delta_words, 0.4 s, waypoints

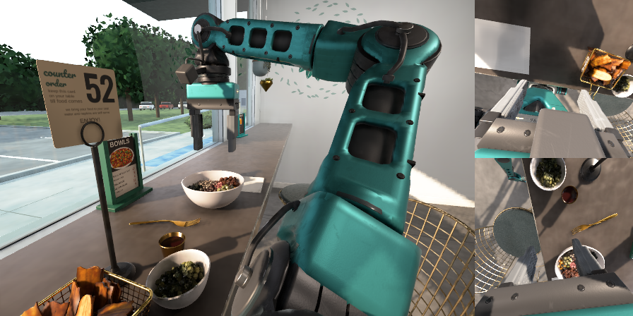R -48 88 453, 0 100 0, -98 0 22, 64. L -221 65 11, 0 100 0, 27 0 96, 94. Camera 318, 0 25 97, 100 0 0

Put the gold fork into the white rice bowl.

R left 16 down 22 away 25 cw 17 close 3 L right 0
